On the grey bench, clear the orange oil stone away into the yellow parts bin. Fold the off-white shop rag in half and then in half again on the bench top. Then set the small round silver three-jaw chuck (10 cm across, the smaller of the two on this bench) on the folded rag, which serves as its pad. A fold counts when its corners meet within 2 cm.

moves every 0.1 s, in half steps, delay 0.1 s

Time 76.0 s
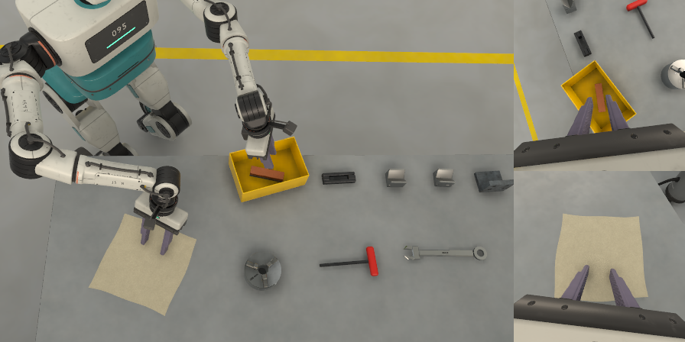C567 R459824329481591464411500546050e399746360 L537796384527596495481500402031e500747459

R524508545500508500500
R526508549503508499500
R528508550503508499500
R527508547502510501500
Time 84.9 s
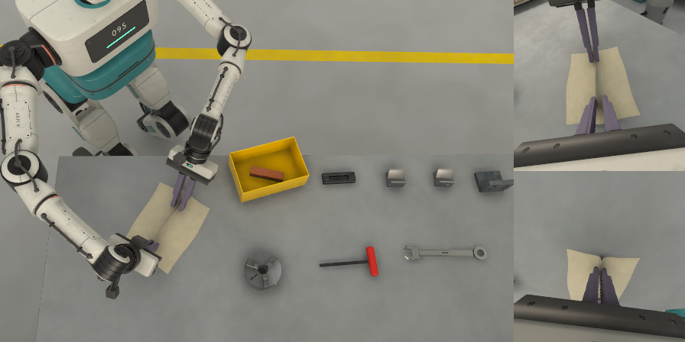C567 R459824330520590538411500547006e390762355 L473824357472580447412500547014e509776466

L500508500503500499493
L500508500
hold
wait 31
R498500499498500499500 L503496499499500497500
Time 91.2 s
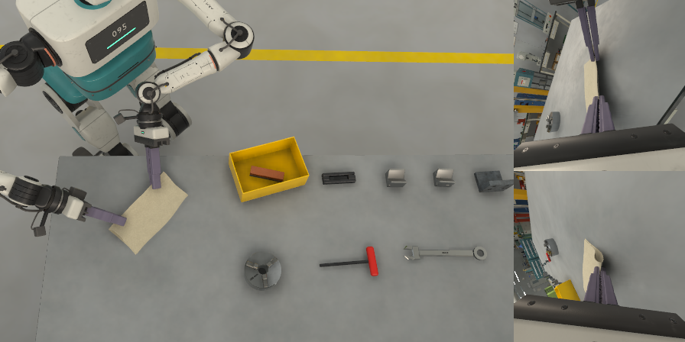C567 R437822345576565493444570544002e317764377 L456821370508557418444571544002e512777469

hold
R501500498500500500512 L503500499500500500513
hold
hold
L500500500
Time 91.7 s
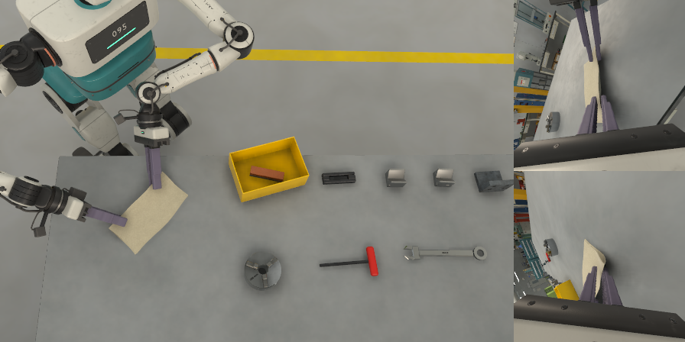C567 R437822345576565493444570544014e317764377 L456821370508557418444571544015e512777469

R497498501 L499498502
R493494503 L499494506
R489484503 L499486513
R483476501499500497500 L499478521
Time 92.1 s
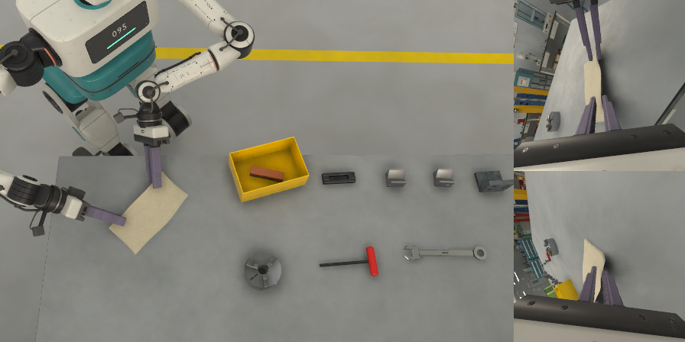C567 R436821346576565493444570544014e317764378 L456820371508557418444571544015e512777469

R478472501 L499474525
R476470501 L496474526
R477468502 L499474525
R477470502 L499472525
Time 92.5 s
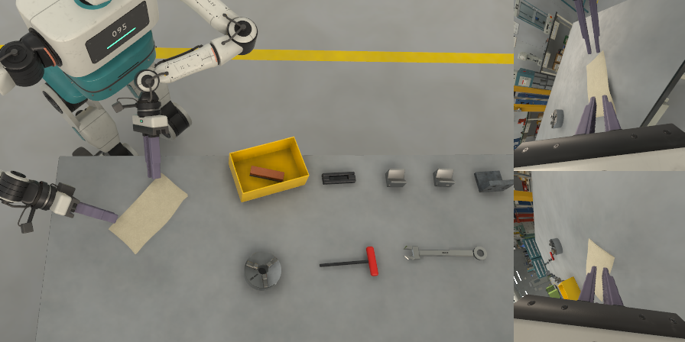C567 R431813346577564493445571543014e312763384 L456814377508557418444571544015e515774471

R477458502e486508519 L497462524
R480438502e486510519 L497442524
R483434501e490506513 L499436521
R487448502 L499450513
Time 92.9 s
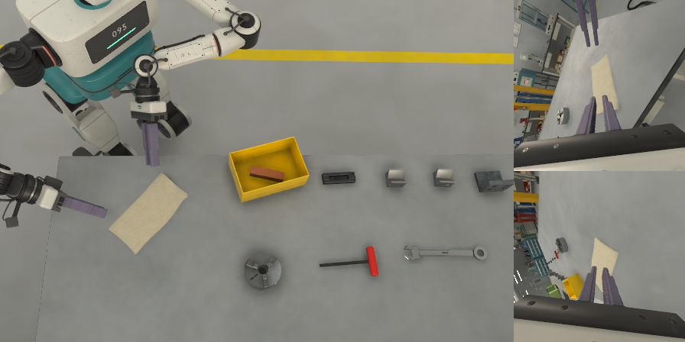C567 R426803346577564493445571543014e309764387 L455804382508557418444571544015e516769472

R493472500 L499472506
R497488501 L499488502
hold
hold
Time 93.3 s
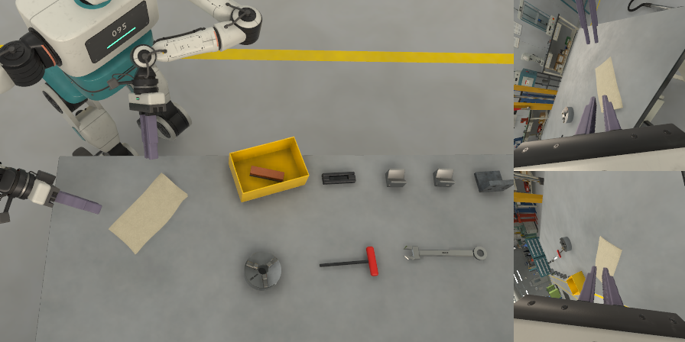C567 R425798346576564493444571544014e309764388 L455798383508557418444571544015e517765473

L500500500
R503502499499498502505 L500500500500498500503
R507504500495494504500
R512508503489488510516 L501500503502500501507
R518512504485482517500 L500500504
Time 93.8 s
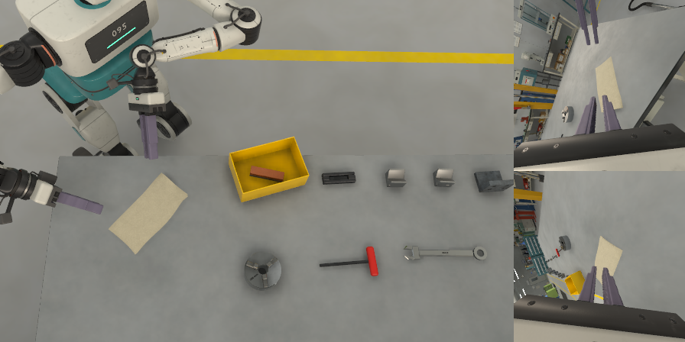C567 R426798346575566494441571540014e310764387 L455799383509557419444570544022e516765472

R523512505480480521521 L500500504503500499506
R525512506480478521500 L500502504503500499500
R524512508480476521510 L500500504503500499506
R522514507482476522500 L500500504504500500500
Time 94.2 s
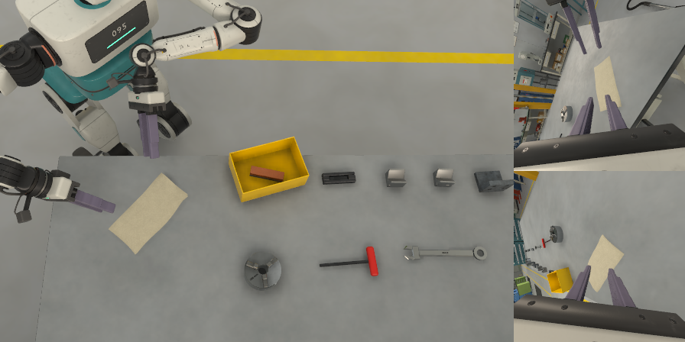C567 R431801348565576495426565519050e316763378 L455799385509559420444570545034e516764472

R522514507483476520511 L498500503504500500506
R522512507485476521500 L500500504
R522512507485474521511 L499500506502500501505
R525512506486474519500 L500500504503500502500
